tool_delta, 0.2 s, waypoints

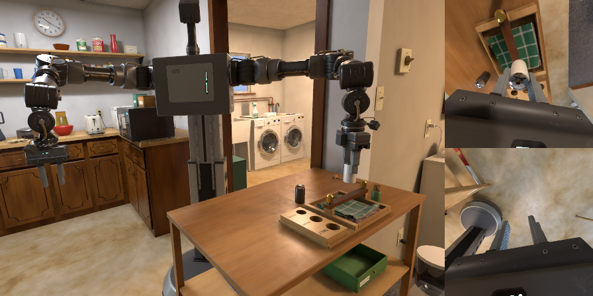R -585 268 795, 0 100 0, -94 0 -35, 38. L 400 248 762, 0 100 1, 6 1 -100, 35. Base. Camera 1273, -1 21 98, 100 4 0

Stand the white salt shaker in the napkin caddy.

R500500500500500500500 L458543501499500500466 B500500500
